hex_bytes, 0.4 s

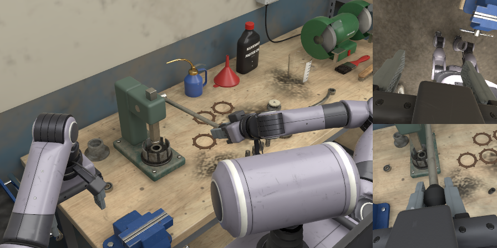R 77 797 1028, -54 56 63, 76 0 65, 31. L -235 673 607, 0 100 0, 76 0 65, 94. Camera 1049, -2 60 80, 100 3 0

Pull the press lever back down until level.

69C8178EC8007A07FC4D6800800800800800800000
